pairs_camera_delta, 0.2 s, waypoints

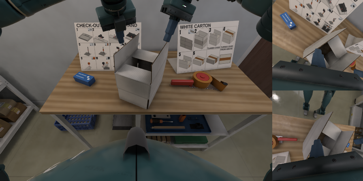R 123 -207 446, -27 82 51, -89 -1 -45, 0. L -60 -200 439, 0 32 95, 94 -32 11, 0. Base. Head 0 48. Camera 1356, 0 -67 -74

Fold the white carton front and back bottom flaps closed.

R: position x=+0 y=+0 z=+0 grip=+1 | L: position x=+0 y=+0 z=+0 grip=+1 | base forward=+0 left=+0 turn_left=+0.0
